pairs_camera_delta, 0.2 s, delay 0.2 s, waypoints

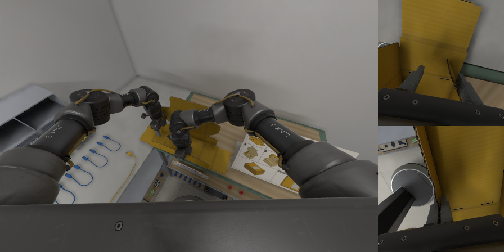R -23 172 727, 6 60 80, 39 -75 54, 3. L -173 28 829, 9 61 79, 40 -75 53, 72. Base. Head -1 54. Camera 754, 0 -58 -81

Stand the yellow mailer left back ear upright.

R: position x=+1 y=+0 z=+2 rotation rx=+0.4 ry=-0.2 rz=-0.1 grip=-3 | L: position x=+7 y=+3 z=-2 rotation rx=-0.2 ry=+0.0 rz=-0.3 grip=-1 | base forward=+0 left=+0 turn_left=+0.0
